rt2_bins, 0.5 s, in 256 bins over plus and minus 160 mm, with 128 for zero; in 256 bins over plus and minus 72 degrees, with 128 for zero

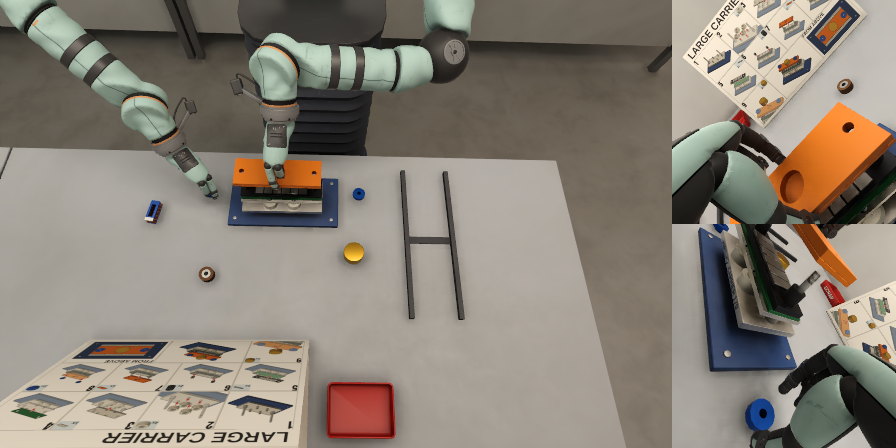R 409 -225 33, 0 0 -100, 77 64 0, 27, tips 13 12 104, 13 66 106, 5 36 63. L 428 -58 136, -1 -1 -100, -100 0 1, 34, tips 13 -7 105, 13 -70 106, 6 -38 52. Base. Camera 814 41 792, -39 2 -92, -1 100 3

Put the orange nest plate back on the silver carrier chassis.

0 128 128 128 128 128 128 170 128 128 128 128 128 128 128 128 128 128 128 119 129 127 128 195 128 128 128 128 128 128 128 128 128 128 128 128
